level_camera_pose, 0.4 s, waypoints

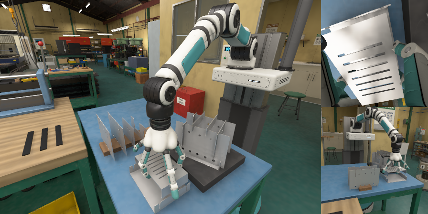R 5 362 374, 3 100 -3, 80 -4 -60, 158, tips 0 -119 127, 43 -14 148, 26 35 148, -69 95 129, -45 -15 148. Base. Camera 427, 0 38 93, 100 0 0
R501591343503600497580496440158t500500500i500500500m500500500r500500500l500500500 B500500500

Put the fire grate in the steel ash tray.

R500591344i496500500m497498500l508502499
